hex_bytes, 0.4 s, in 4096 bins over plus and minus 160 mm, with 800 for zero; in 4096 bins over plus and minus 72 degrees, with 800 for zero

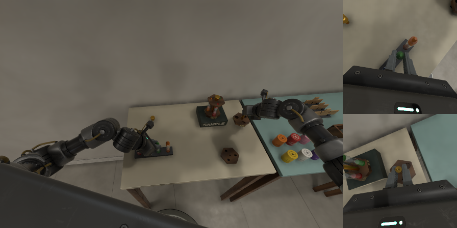R 408 628 520, 3 80 60, 100 0 -4, 13. L -70 659 338, 46 83 33, 59 0 -81, 19. Base. Head 15 51. Camera 754, 0 78 63, 100 0 0

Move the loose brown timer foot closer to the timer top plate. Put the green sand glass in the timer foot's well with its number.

4EF66A5358148037D7EB7800800800800800800DCC800800800800800
